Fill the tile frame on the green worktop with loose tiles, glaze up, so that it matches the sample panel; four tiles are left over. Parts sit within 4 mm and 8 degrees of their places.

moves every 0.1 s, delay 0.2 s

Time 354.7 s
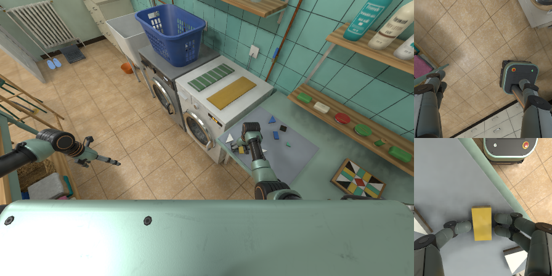C560 R551699346499600502400499495036t500473630i512526631m488526631e554625270 L373661312496600500600504499126t500575645i512426647m488426647e360566242

R501500499m500501500
R501501499
hold
hold
Rt500505500i500495500m500495500
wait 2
Rt500503500i500495500m500495500
Ri500495500m500495500
Rt500497500i500498500m500500501
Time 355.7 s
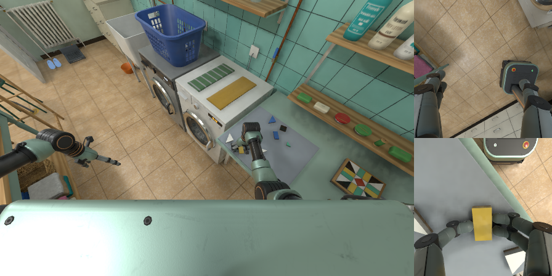C560 R551699346499600502400500495028t500477630i512522630m488522630e554625270 L373661312496600500600504499126t500575645i512426647m488426647e360566242

Rt500499499m500500499
Rt500502498i500499499m500499499
Ri500500499
Rt500504499i500498500m500497500
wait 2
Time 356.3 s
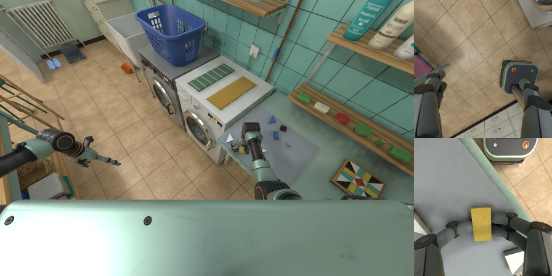C560 R551699346499600502400499495026t500477629i512520630m488520630e554625270 L373661312496600500600504499126t500575645i512426647m488426647e360566242

R501499499
R501498499t500503499i500497499m500497499
R501496499
R501493499500500500500
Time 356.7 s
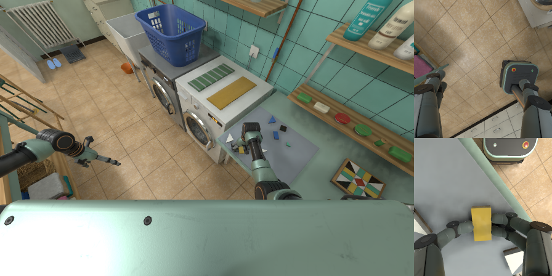C560 R551699346499600502400499495025t500477629i512519630m488519631e554625270 L373661312496600500600504499126t500575645i512426647m488426647e361566242

R501491500
R501491500
R500490499
R500492499
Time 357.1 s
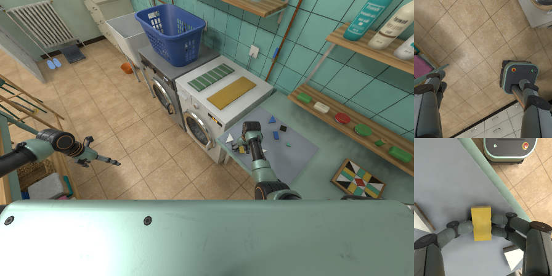C560 R551697346499600502400500495025t500477629i512519630m488519631e553625270 L373661312496600500600504499126t500575645i512426647m488426647e360566242

hold
R501498499
hold
hold
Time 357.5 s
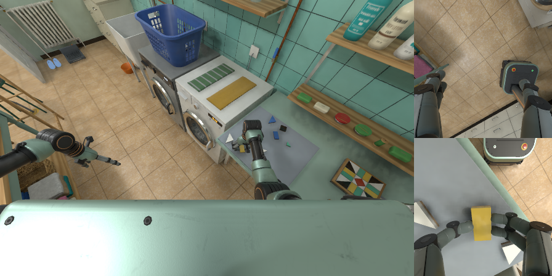C560 R551694346499600502400500495025t500477629i512519630m488519631e553625269 L373661312496600500600504499126t500575645i512426647m488426647e360566242

R505498497
R509496494500501500500
R517496487500502500500
R525498481500504500500
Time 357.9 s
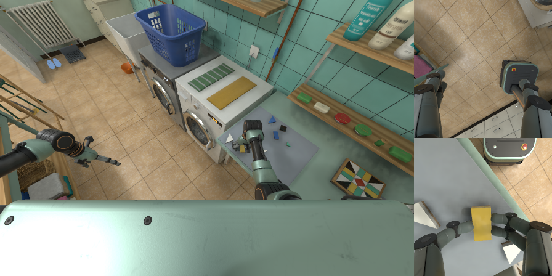C560 R552693345499600502400499495025t500477629i512519630m488519631e554625269 L373661312496600500600504499126t500575645i512426647m488426647e361566242

R531499476500504500500
R533498474500504500500
R534499473500505500500
R534499473500505500500
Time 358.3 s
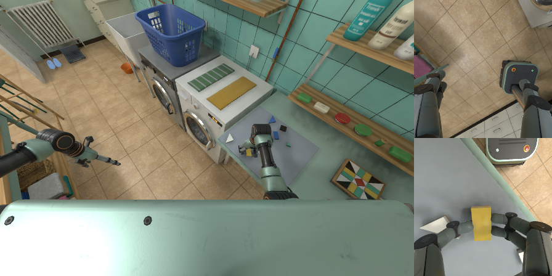C560 R562693338500600502400500500025t500477629i512519630m488519631e560628262 L373661312496600500600504499126t500575645i512426647m488426647e360566242

R534500473500505500500
R534500473500505501500
R536500471500505500500
R537499471500505500500
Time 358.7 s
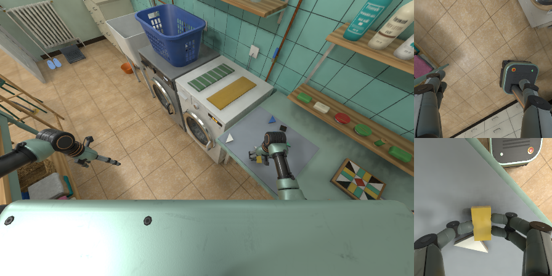C560 R575693327500600502400500507025t500477629i512519630m488519631e573628251 L372661312496600500600504499126t500575645i512426647m488426647e360566242

R536498471500505500500
R534498473500504501500
R534498473499504500500
R534499474499505500500
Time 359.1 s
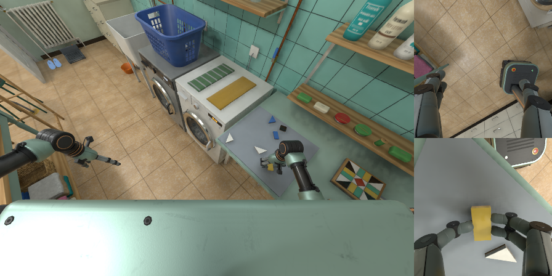C560 R589692316500600502401500514025t500477629i512519630m488519631e588624241 L372661312496600500600504499126t500575645i512426647m488426647e360566242

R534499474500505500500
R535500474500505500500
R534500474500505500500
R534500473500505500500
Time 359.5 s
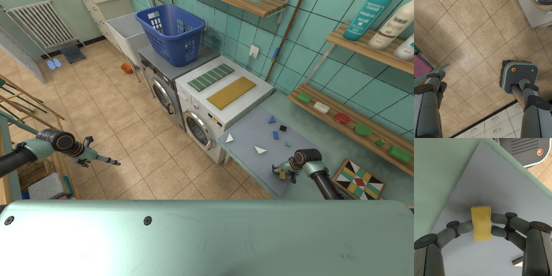C560 R603692306500600502402500520025t500477629i512519630m488519631e604615232 L372661312496600500600504499126t500575645i512426647m488426647e360566242

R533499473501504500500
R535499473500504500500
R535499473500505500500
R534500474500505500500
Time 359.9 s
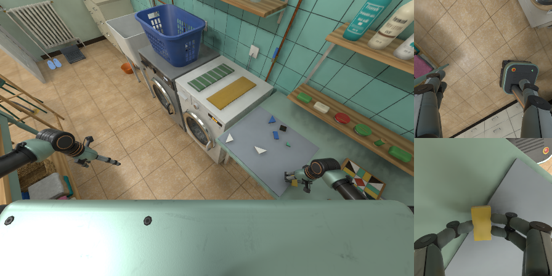C560 R616692295500600502404500526025t500477629i512519630m488519631e617601227 L372661312496600500600504499126t500575645i512426647m488426647e360566242

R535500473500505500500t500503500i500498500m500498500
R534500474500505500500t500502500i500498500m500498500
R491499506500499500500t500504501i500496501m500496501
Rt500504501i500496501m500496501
